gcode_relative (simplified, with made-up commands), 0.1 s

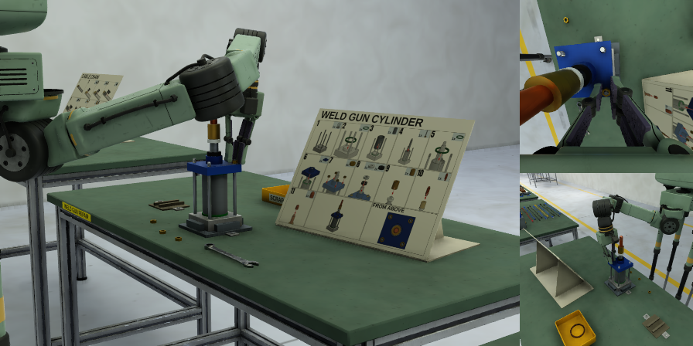R 698 41 172, -10 10 -99, 99 -9 -11, 13. Base. Camera -193 -1353 408, 56 81 -17, 82 -57 0

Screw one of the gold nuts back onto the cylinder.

G91 G1 X2.1 Y-0.3 Z-1.2 A-1.5 B1.2 C-13.0 S9.9
